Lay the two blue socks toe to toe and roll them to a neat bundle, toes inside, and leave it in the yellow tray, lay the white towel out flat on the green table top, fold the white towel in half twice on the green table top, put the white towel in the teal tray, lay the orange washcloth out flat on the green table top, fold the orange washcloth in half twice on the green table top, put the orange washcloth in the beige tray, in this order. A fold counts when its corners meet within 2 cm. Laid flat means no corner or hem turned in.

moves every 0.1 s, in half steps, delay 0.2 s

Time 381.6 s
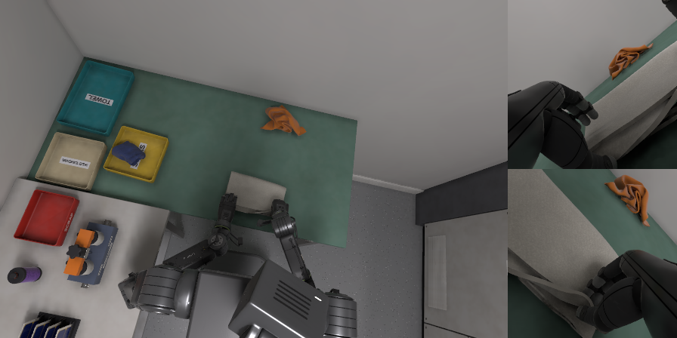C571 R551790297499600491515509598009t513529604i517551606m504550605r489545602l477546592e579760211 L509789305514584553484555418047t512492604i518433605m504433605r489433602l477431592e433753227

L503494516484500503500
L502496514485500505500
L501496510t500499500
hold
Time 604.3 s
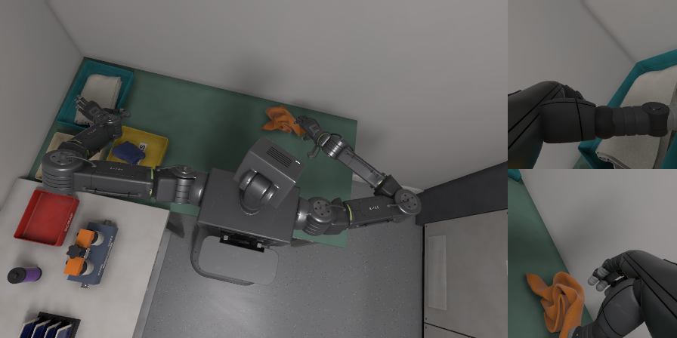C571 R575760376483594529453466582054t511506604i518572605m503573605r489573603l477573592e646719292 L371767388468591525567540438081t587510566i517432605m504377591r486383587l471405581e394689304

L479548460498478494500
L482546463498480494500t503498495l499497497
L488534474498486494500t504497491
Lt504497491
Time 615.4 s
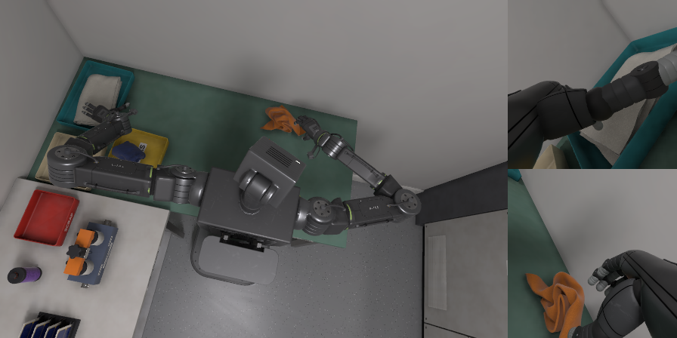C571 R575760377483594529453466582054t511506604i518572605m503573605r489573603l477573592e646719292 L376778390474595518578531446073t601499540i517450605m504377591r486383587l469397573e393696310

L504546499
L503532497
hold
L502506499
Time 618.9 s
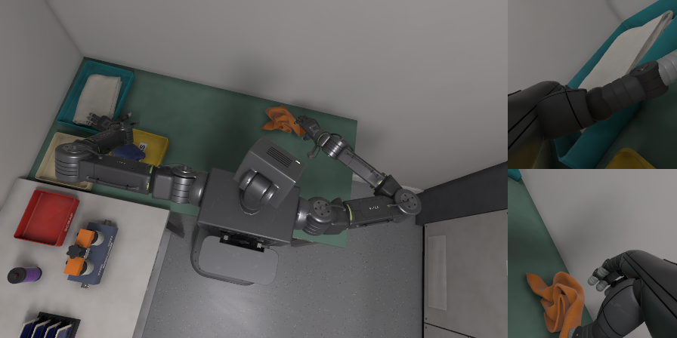C571 R575760376483594529453466582054t511506604i518572605m503573605r489573603l477573592e646719292 L374792387474595518578531446073t601499540i517450605m504377591r486383587l469397573e392703315

hold
L502498496
L505498493
hold
L505498493
L503496495
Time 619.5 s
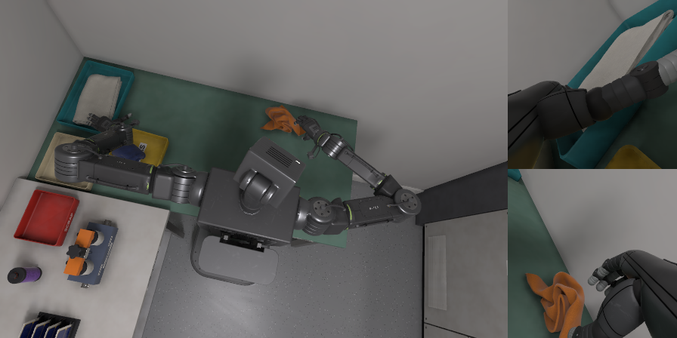C571 R575760377483594529453466582054t511506604i518572605m503573605r489573603l477573592e646719292 L375792386474595518578532446073t601499540i517450605m504377591r486383587l469397573e392703315

L502490496
L499480498
L497472500
L498460501
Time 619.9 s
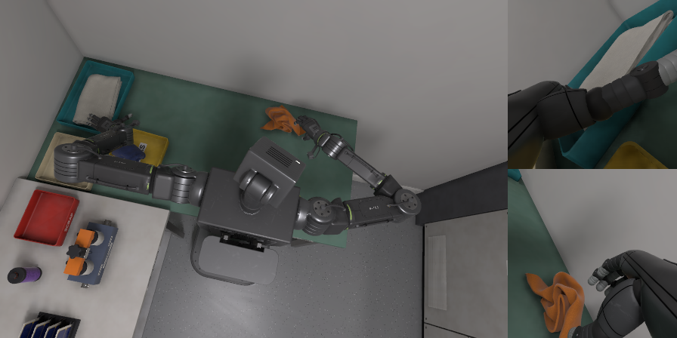C571 R575760377483594529453466582054t511506604i518572605m503573605r489573603l477573592e646719292 L375791386474595518578532446073t601499540i517450605m504377591r486383587l469397573e392703315

L501450504
L507442508
L508434509
L516432510501504502500
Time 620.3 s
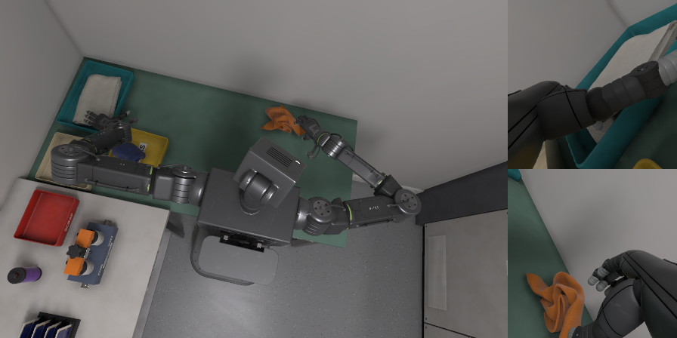C571 R575760377483594529453466582054t511506604i518572605m503573605r489573603l477573592e646719292 L375785386474595518578531446073t601499540i517450605m504377591r486383587l469397573e392699313

L522430510501510502500
L533432511501514502500
L542432512501516502500
L556434510503516503500
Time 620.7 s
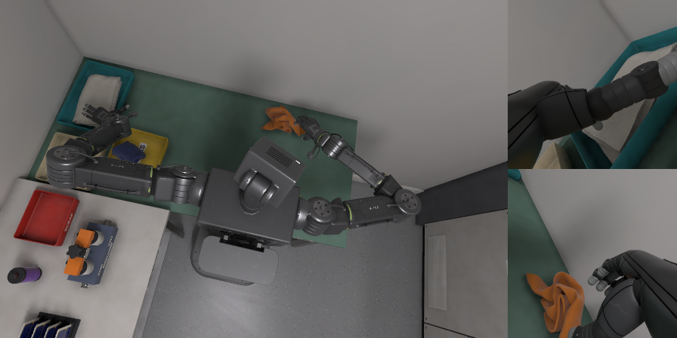C571 R575760377483594529453466582054t511506604i518572605m503573605r489573603l477573592e646719292 L377775388474595519576532444073t601499540i517450605m504377591r486383587l469397573e393694309

L570434508503516503500
L580434507503516503500
L583436508501514502500
L562452505501510502500
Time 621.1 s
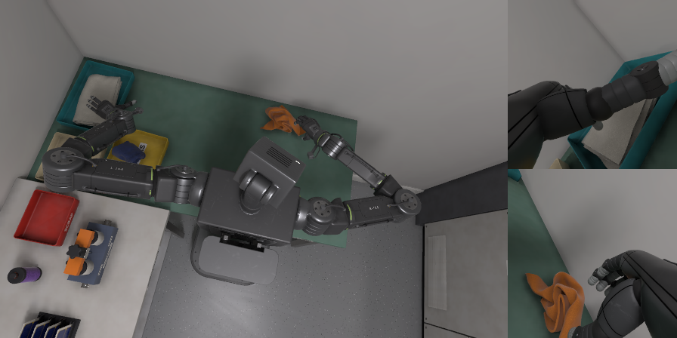C571 R575760377483594529453466582054t511506604i518572605m503573605r489573603l477573592e646719292 L386764390474594522571534438073t601499540i517450605m504377591r486383587l469397573e394690306

L538472501
hold
hold
hold
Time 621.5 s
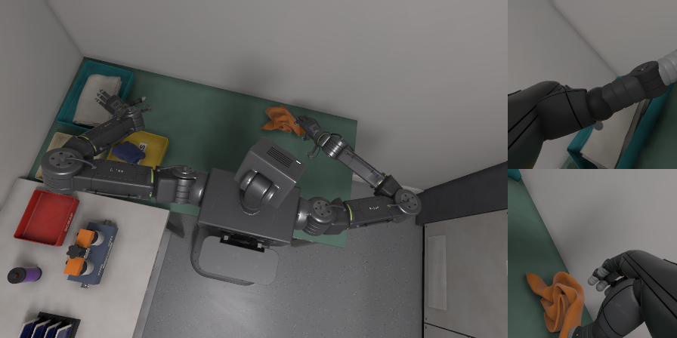C571 R576760376483594529453466582054t511506604i518572605m503573605r489573603l477573592e646719292 L396757391474594524567535435073t601499540i517450605m504377591r486383587l469397573e394688304

hold
L467518486499496498500
L432538476499492498500
L408552466499488498500
L402554463499486498500
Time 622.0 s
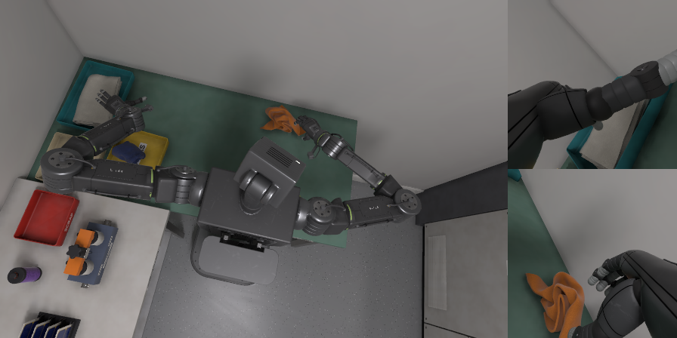C571 R575760377483594529453466582054t511506604i518572605m503573605r489573603l477573592e646719292 L395757391475594524567535435073t601499540i517450605m504377591r486383587l469397573e394688304

L409556462499484498500
L422556464499484498500
L438558471499484498500
L453558479499484498500
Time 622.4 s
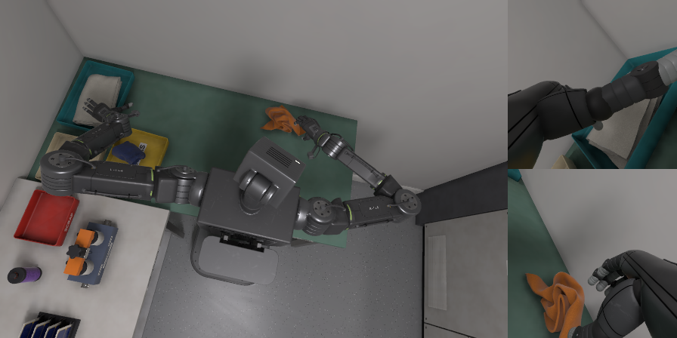C571 R575760376483594529453466582054t511506604i518572605m503573605r489573603l477573592e646719292 L380766386474594521572533439073t601499540i517450605m504377591r486383587l469397573e395688303

L470560486499488498500
L482564492
L490564495
L495564497
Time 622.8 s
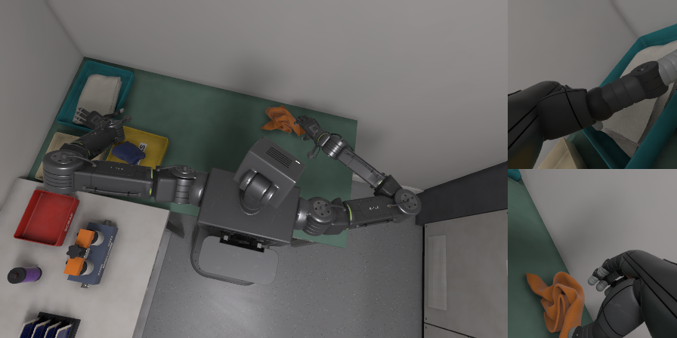C571 R575760376483594529453466582054t511506604i518572605m503573605r489573603l477573592e646719292 L372776382474595518577532445073t601499540i517450605m504377591r486383587l469397573e393691305

L496556498
L499550498
L499538498
L500530497
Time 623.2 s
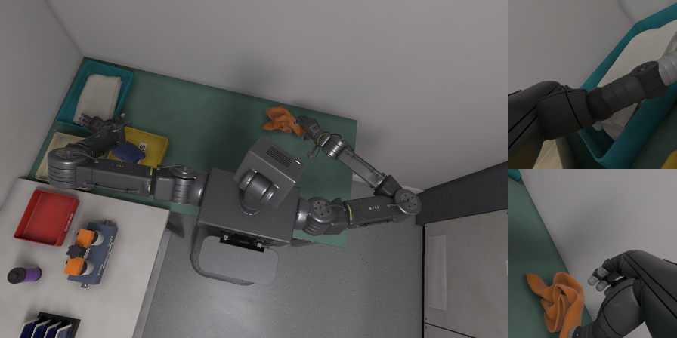C571 R575760377483594529453466582054t511506604i518572605m503573605r489573603l477573592e646719292 L370786382474595518578532446073t601499540i517450605m504377591r486383587l469397573e392697310

L500524497
L502518499
L502514499
hold
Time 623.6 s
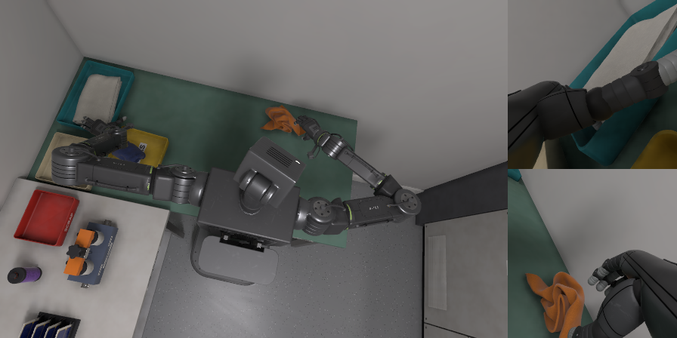C571 R575760377483594529453466582054t511506604i518572605m503573605r489573603l477573592e646719292 L370792382474595518578532446073t601499540i517450605m504377591r486383587l469397573e392701312

L500504497
hold
hold
L502502499
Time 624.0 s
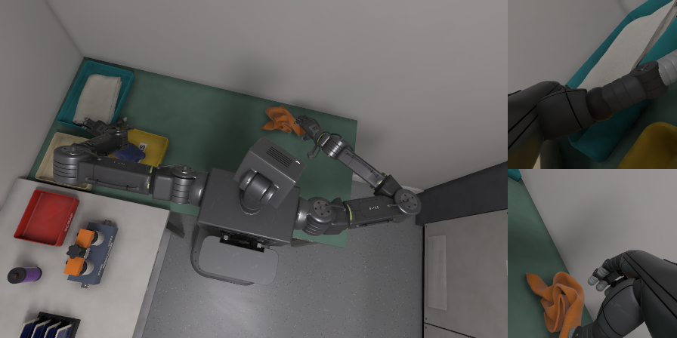C571 R575760376483594529453466582054t511506604i518572605m503573605r489573603l477573592e646719292 L370794382474595518578532446073t601499540i517450605m504377591r486383587l469397573e392702313

hold
L502502499
hold
L504502499
hold
L507502499
L508502501
L510502502
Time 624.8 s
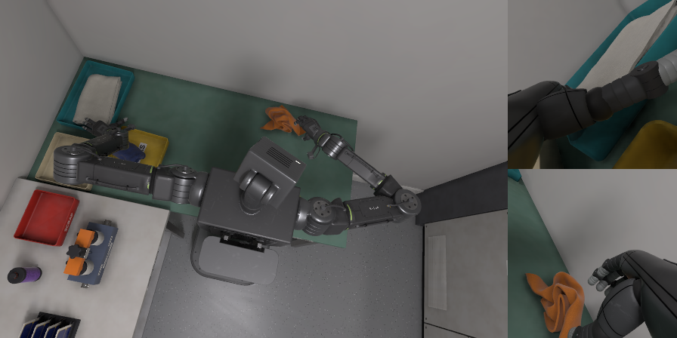C571 R575760376483594529453466582054t511506604i518572605m503573605r489573603l477573592e646719292 L370794382473595518578532446074t601499540i517449605m504377591r486383587l469397573e392703313

L508502503
L508502503
L511502504
L512502505
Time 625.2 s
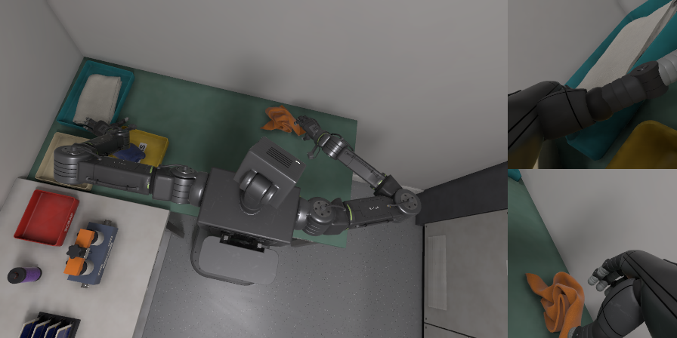C571 R575760376483594529453466582054t511506604i518572605m503573605r489573603l477573592e646719292 L371794382473595518578532446074t601499540i517449606m504377591r486383587l469397573e392703314

L514502504
L514502504
L514502504
L511502504
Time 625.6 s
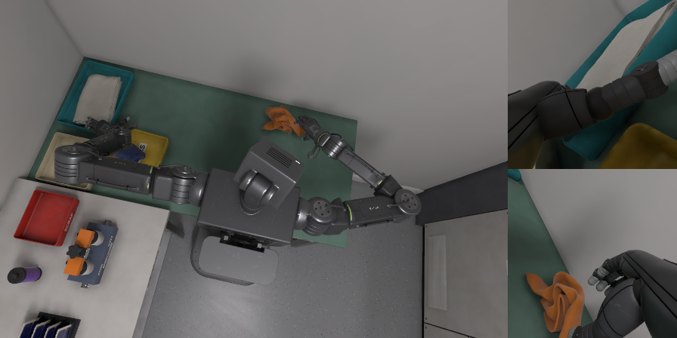C571 R575760376483594529453466582054t511506604i518572605m503573605r489573603l477573592e646719292 L373794383473595518578532446074t601499540i517449606m504377591r486383587l469397573e392704314

hold
hold
hold
L502500499
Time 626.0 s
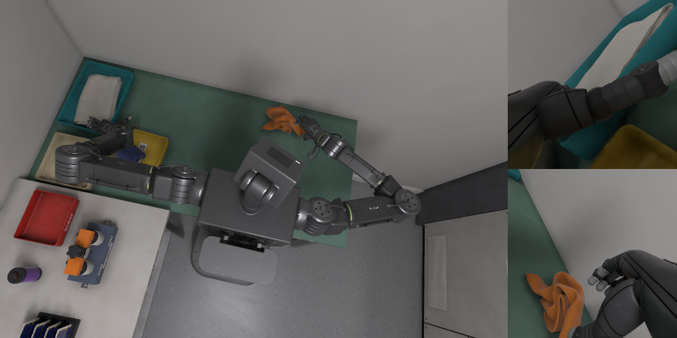C571 R575760376483594529453466582054t511506604i518572605m503573605r489573603l477573592e646719292 L375794384473595518578532446074t601499540i517448606m504377591r486383587l469397573e392704314

L502496499
L502492499
L502488499
L500484497
L499480496
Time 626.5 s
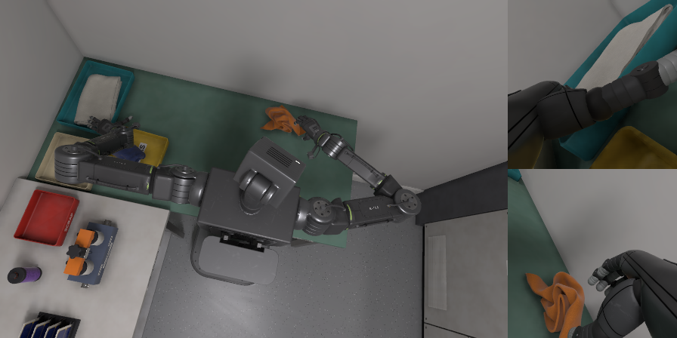C571 R575760377483594529453466582054t511506604i518572605m503573605r489573603l477573592e646719292 L375794384474595518578532446074t601499540i517449606m504377591r486383587l469397573e392704314

L499474496
L499468496
L500456497
L503446497
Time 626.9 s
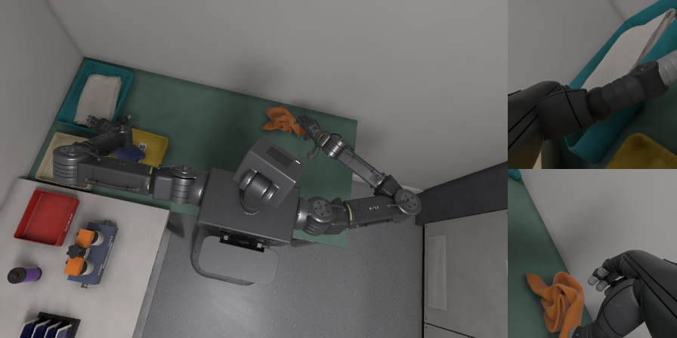C571 R575760376483594529453466582054t511506604i518572605m503573605r489573603l477573592e646719292 L375791384474595518578532446073t601499540i517450605m504377591r486383587l469397573e392702313

L504434499
L506428500
L512428505500504500500
L519430507501510502500
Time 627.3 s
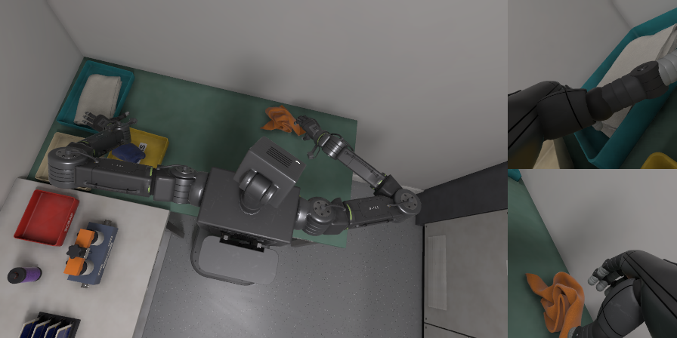C571 R575760377483594529453466582054t511506604i518572605m503573605r489573603l477573592e646719292 L375782384474595518578532446073t601499540i517450605m504377591r486383587l469397573e392697309

L533432511501514502500
L546432516503516503500
L558434521503516503500
L569438525503516503500
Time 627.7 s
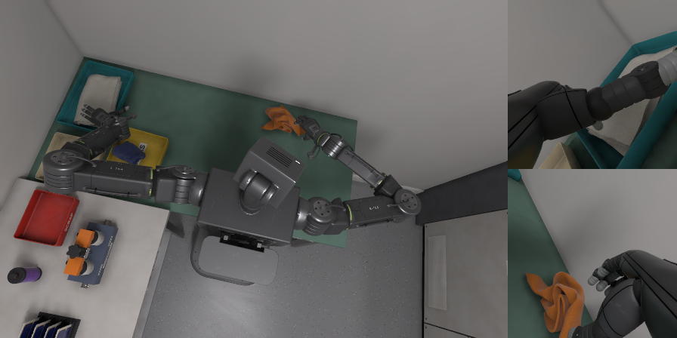C571 R575760377483594529453466582054t511506604i518572605m503573605r489573603l477573592e646719292 L378771385474595519575532442073t601499540i517450605m504377591r486383587l469397573e393691305

L582442527501516502500
L584446528501514502500
L565460521501510502500
hold
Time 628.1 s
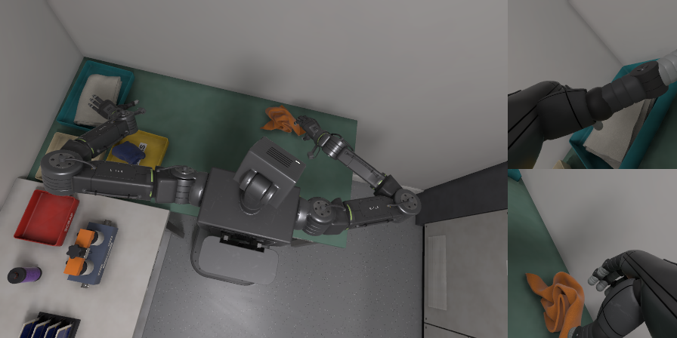C571 R575760376483594529453466582054t511506604i518572605m503573605r489573603l477573592e646719292 L390761390474594523569534436073t601499540i517450605m504377591r486383587l469397573e394689303

hold
L506496500502502499500
hold
hold
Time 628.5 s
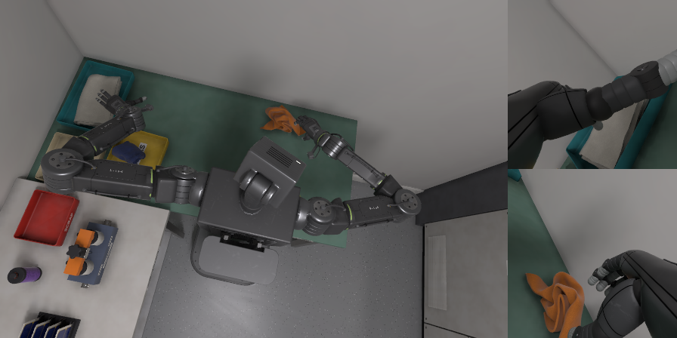C571 R575760377483594529453466582054t511506604i518572605m503573605r489573603l477573592e646719292 L396758392474594524567535434073t601499540i517450605m504377591r486383587l469397573e394689304

L465516487500496500500
L431532478499490498500
L406548470499486498500
L402554468499484498500
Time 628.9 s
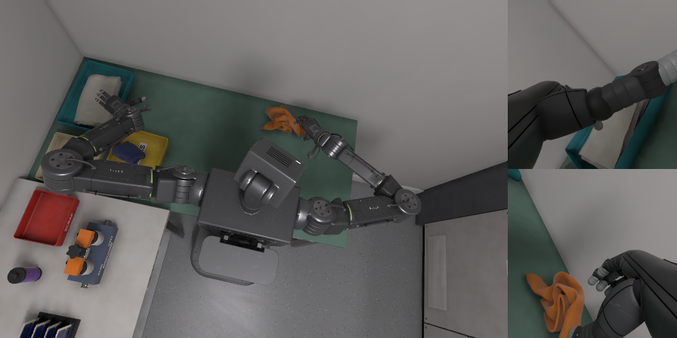C571 R576760377483594529453466582054t511506604i518572605m503573605r489573603l477573592e646719292 L394759391475594524567535435073t601499540i517450605m504377591r486383587l469397573e394689304

L409556470499484498500
L420558474499484498500
L436556478497484497500
L452556481497486497500
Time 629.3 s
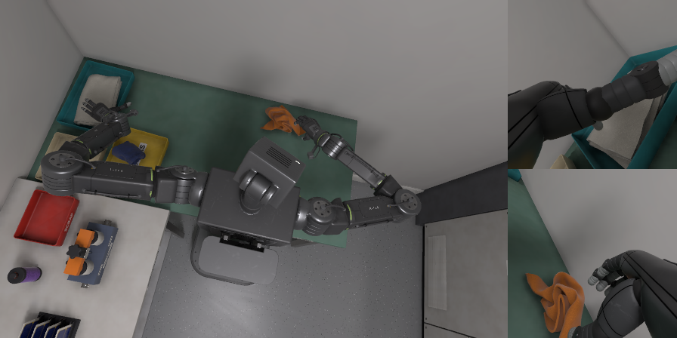C571 R575760376483594529453466582054t511506604i518572605m503573605r489573603l477573592e646719292 L379767387474594521573533440073t601499540i517450605m504377591r486383587l469397573e394689303

L469558485499490498500
L481562490
L489564494
L495566494
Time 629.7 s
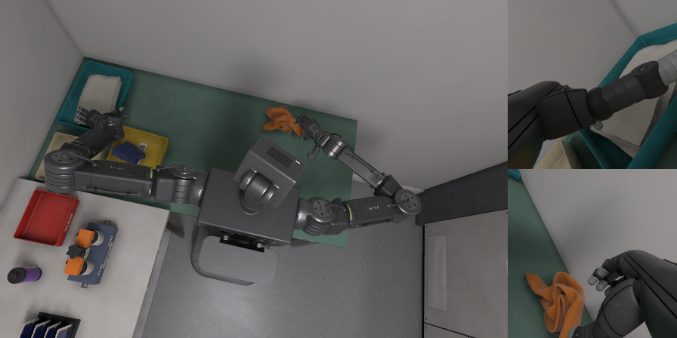C571 R575760377483594529453466582054t511506604i518572605m503573605r489573603l477573592e646719292 L371777384474595518578531445073t601499540i517450605m504377591r486383587l469397573e393693306

L498560494
L499552496
L500540497
L502532499
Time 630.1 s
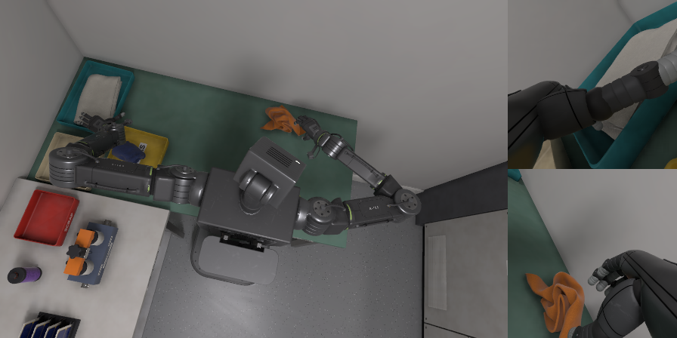C571 R575760377483594529453466582054t511506604i518572605m503573605r489573603l477573592e646719292 L370787384474595518578531446073t601499540i517450605m504377591r486383587l469397573e392698310

L502524499
L502518499
L502514499
L502510499
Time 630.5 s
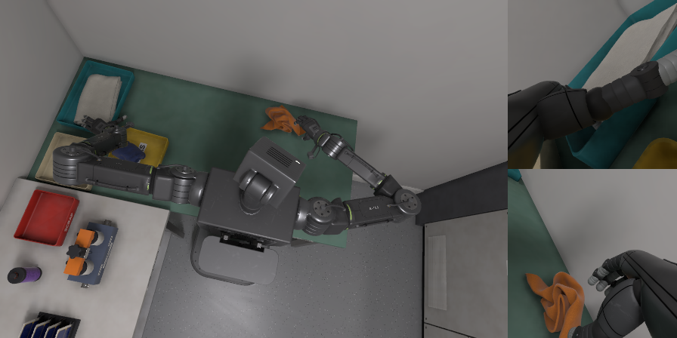C571 R575760377483594529453466582054t511506604i518572605m503573605r489573603l477573592e646719292 L370793384474595518578531446073t601499540i517450605m504377591r486383587l469397573e392702313

hold
hold
L502502499
L504502499
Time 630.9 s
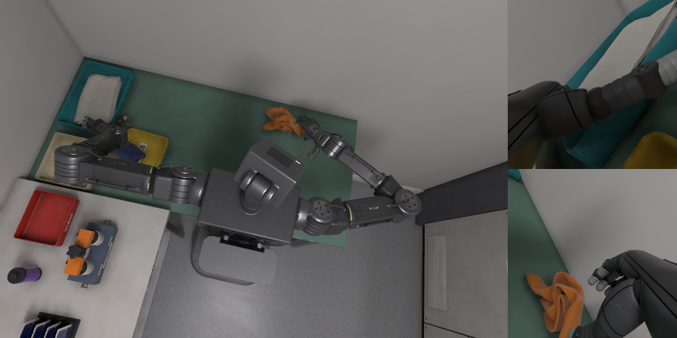C571 R576760376483594529453466582054t511506604i518572605m503573605r489573603l477573592e646719292 L370794384474595518578532446074t601499540i517450605m504377591r486383587l469397573e392703314

L506502500
L508502501
L508502501
L511502501
L513502500
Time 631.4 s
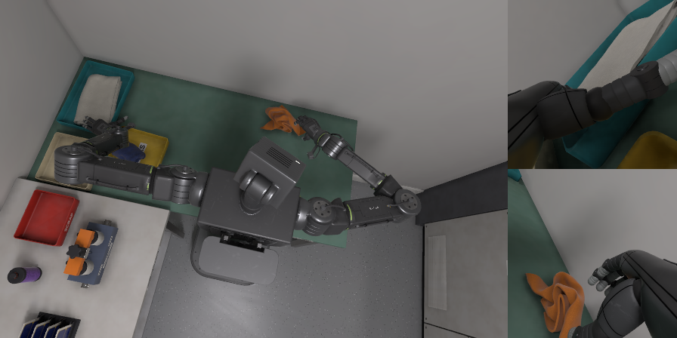C571 R575760376483594529453466582054t511506604i518572605m503573605r489573603l477573592e646719292 L370794384474595518578532446074t601499540i517449605m504377591r486383587l469397573e392704314

L513502500
L513502500
L513502500
hold
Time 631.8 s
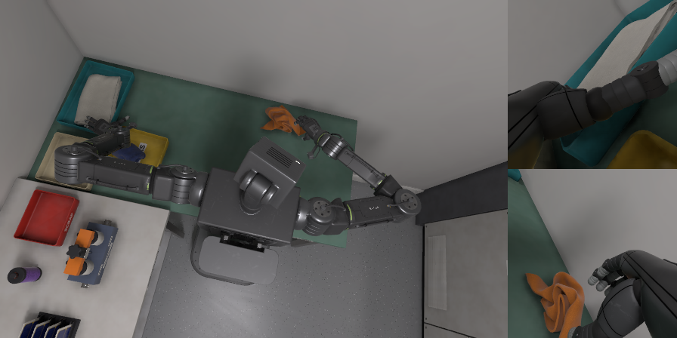C571 R575760376483594529453466582054t511506604i518572605m503573605r489573603l477573592e646719292 L372794384474595518578532446074t601499540i517448606m504377591r486383587l469397573e392704314

hold
hold
hold
L502498499
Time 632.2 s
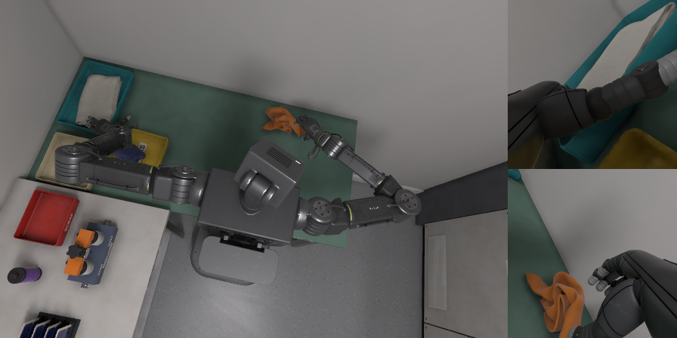C571 R575760376483594529453466582054t511506604i518572605m503573605r489573603l477573592e646719292 L373794384474595518578532446075t601499540i517448606m504377591r486383587l469397573e392704314

L500496497
L499492498
L499488498
L500484497
L500480494
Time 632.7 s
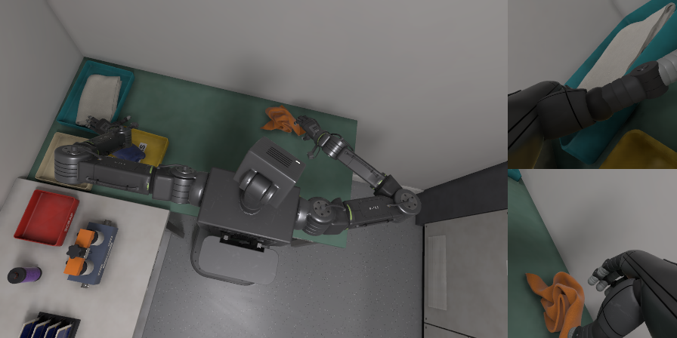C571 R575760377483594529453466582054t511506604i518572605m503573605r489573603l477573592e646719292 L373794384474595518578532446074t601499540i517449606m504377591r486383587l469397573e392704314

L499474493
L498468491
L500458494
L503448497
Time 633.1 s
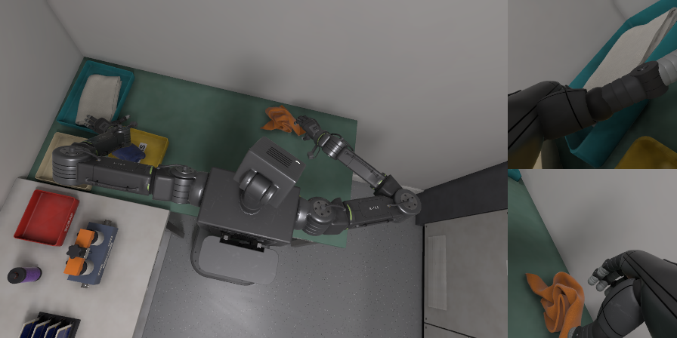C571 R575760377483594529453466582054t511506604i518572605m503573605r489573603l477573592e646719292 L373790384474595518578531446073t601499540i517450605m504377591r486383587l469397573e392702313

L507436502
L510428505
L518426506501504502500
L526428509501510502500
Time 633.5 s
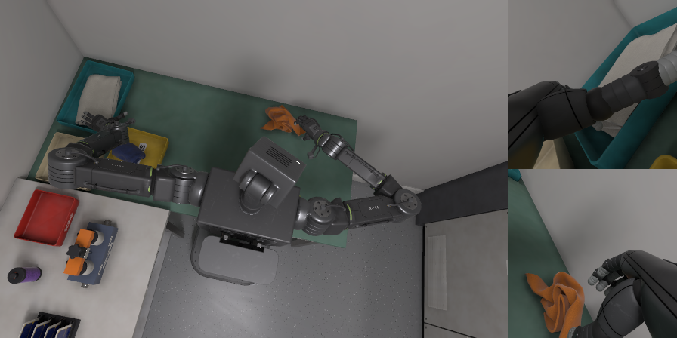C571 R575760377483594529453466582054t511506604i518572605m503573605r489573603l477573592e646719292 L373782384474595518578532446073t601499540i517450605m504377591r486383587l469397573e392697309

L537432513501514502500
L550434518501514502500
L562436520503516503500
L572438522503516503500
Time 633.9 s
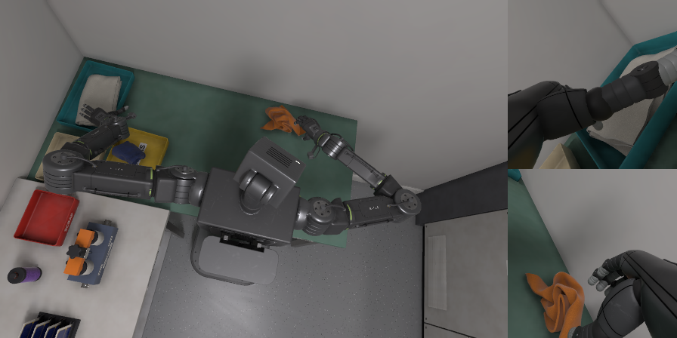C571 R575760376483594529453466582054t511506604i518572605m503573605r489573603l477573592e646719292 L378771386474595520575532442073t601499540i517450605m504377591r486383587l469397573e393692305

L583438526503516503500
L587444528501514502500
L566458522501510502500
hold
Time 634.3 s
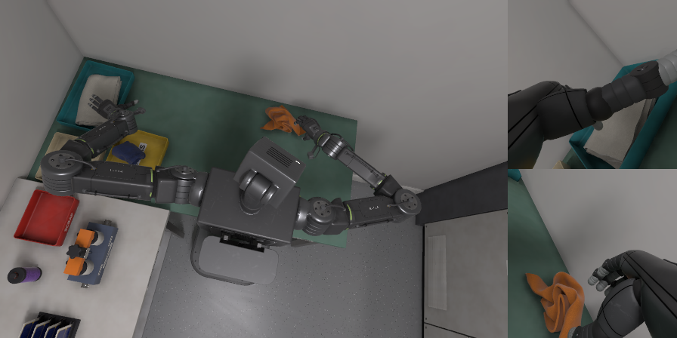C571 R575760376483594529453466582054t511506604i518572605m503573605r489573603l477573592e646719292 L389761390474594523569534437073t601499540i517450605m504377591r486383587l469397573e394689303

L515490503
hold
hold
hold
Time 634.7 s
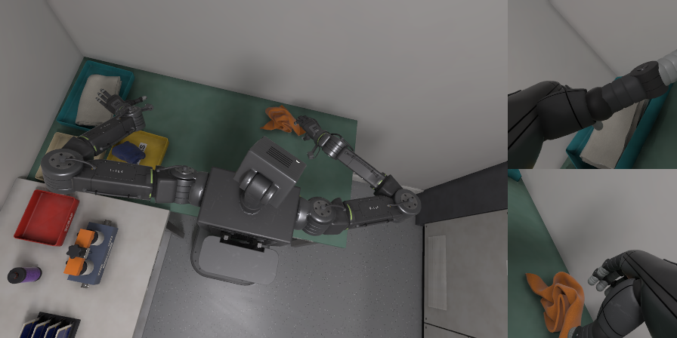C571 R575760377483594529453466582054t511506604i518572605m503573605r489573603l477573592e646719292 L396757392475594524567535434073t601499540i517450605m504377591r486383587l469397573e394690304

R516508510t501506500i500495500m500494500r500496500l500495500 L533492508500516500500t487509526i500487500m500539514r503533515l507517514
R533518519501500502500m500490500 L568486518501530502500t466511547m500545514r503538515l508523517
R543528526i500495500m500495500r500496500l500496500 L596480526503542500500t441506555m500537508r502532510
R545530527504500502500t501504500i500495500m500495500r500495500l500496500 L607478527503546500500t424491539r501516502
R543532526504500502500t500504500r500495500l500497500 L610478527503548500500m500510500r500512500l501507503
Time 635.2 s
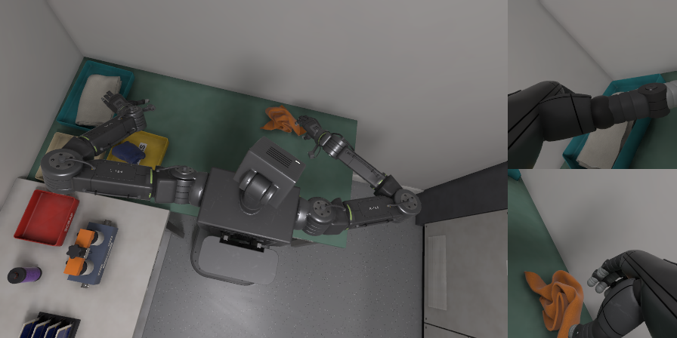C571 R577761378483594529453466582046t512510604i518568605m503568605r489570603l477569592e646719291 L400756393476594526562535430071t588508565i517441605m504408604r489409600l474411585e394690305

R542532524504500502500t501506500r500496500 L610482524503548500500t469489505m500512500r500512500l501508502
R538532523t500501500 L607484524503548500500t491490500m500512500r500511500l501509502
R535532523504500502500t500504500i500497500m500498500 L608486521503548500500t498489500m500505500r500505500
R530532519t500499500i500499500m501500500 L606488519503548500500t500489500m500505500r500504500l500505500
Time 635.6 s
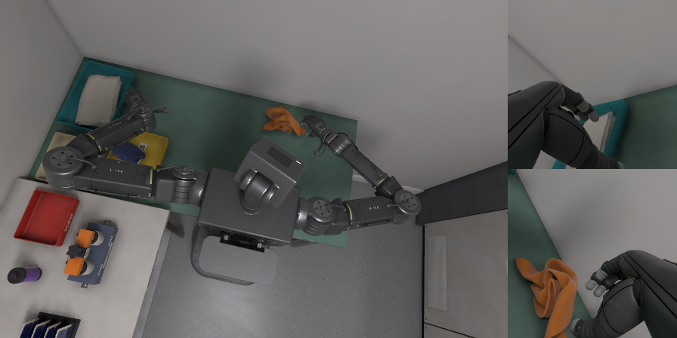C571 R584767382482593531453464581036t513515604i518564605m503564605r489565603l477565592e646720291 L418753398483593532543536417054t515499605i517437605m504428605r489429602l476424591e393692307

R524532516504500502500 L605490518503550500500t500499500i500501500m500501500l500505500
R517532514i500501500m500501500 L604494516503550500500t501492499i500505499m500505499
R512534511503500500500 L601496513504548499500t500497500i501500500m500502500
R508534509503500500500 L598496513504548499500t500498500i500499500m499500500
